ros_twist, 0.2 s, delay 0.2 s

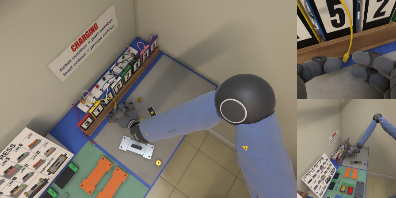R 523 -960 864, 40 -70 -59, -91 -40 -14, 17, tips 0 -21 158, 15 19 159, -15 19 160. Base. Camera 427 -610 1880, -8 -35 -94, -98 19 1

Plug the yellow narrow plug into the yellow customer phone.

twist: {linear: {x: 0.025, y: -0.032, z: -0.027}, angular: {x: 0.01, y: -0.03, z: 0.02}}
gripper: {position: 0.017}
thumb: {thumb_x: 0.000, thumb_y: 0.000, thumb_z: 0.000}
index: {index_x: 0.000, index_y: 0.000, index_z: 0.000}
middle: {middle_x: 0.000, middle_y: 0.000, middle_z: 0.000}
cmd_vel: {linear: {x: 0.000, y: 0.000}, angular: {z: 0.00}}
